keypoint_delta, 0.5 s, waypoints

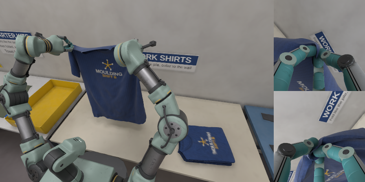R -21 305 654, 8 37 93, -21 91 -35, 8, tips 0 -11 148, -6 1 137, -16 9 148. L -384 305 748, 24 37 90, 10 -93 36, 0, tips 0 4 147, 11 -7 149, -5 -5 148. Base. Camera 1045, -3 66 75, 100 4 0

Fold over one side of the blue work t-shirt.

R500500499498506497501492502t500510495i499495498m510494495 L499501500503461515495536486t500472480i464521469m533521468 B500500500
